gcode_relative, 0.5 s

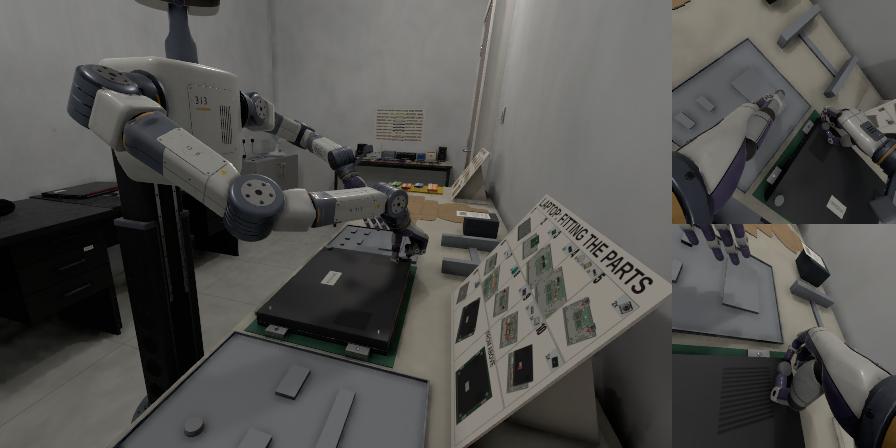R 599 157 17, 1 2 -100, 49 87 2, 14, tips 18 27 106, 18 67 108, 6 45 70, -10 42 62, -21 40 56. L 465 256 110, 30 -81 -50, -54 -58 61, 30, tips 56 -104 74, 27 -143 97, 4 -154 102, -18 -145 97, -40 -123 85. Base. Camera 688 -690 380, -31 90 -30, 94 33 3

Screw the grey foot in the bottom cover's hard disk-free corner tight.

T1 G91 G1 X0.0 Y0.0 Z0.0 A0.0 B0.0 C0.0 S6.5
T1 M100 (thumb) -0.4 2.4 0.2
T1 M100 (index) -0.2 -4.9 -0.2
T1 M100 (middle) 0.0 -1.0 3.0
T1 M100 (ring) 0.0 -2.0 5.3
T1 M100 (little) -0.3 -2.0 3.0
